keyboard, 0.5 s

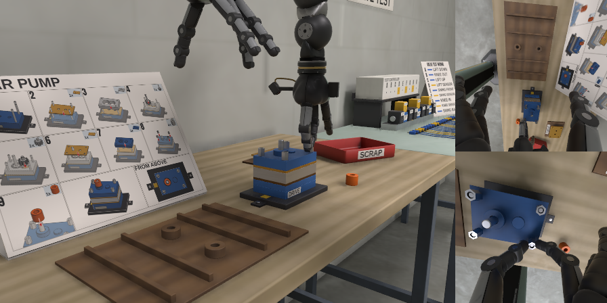R 178 173 882, 0 100 0, 43 0 91, 9, tips 0 -13 145, 23 103 128, 0 14 146, -23 102 130. L -25 -6 666, 0 100 0, -75 0 66, 126, tips 0 76 145, 23 -103 129, 0 -74 147, -23 -103 129. Base. Camera 287, 0 21 98, 100 1 0

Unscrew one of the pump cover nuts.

R> d1 f1 q27 x9
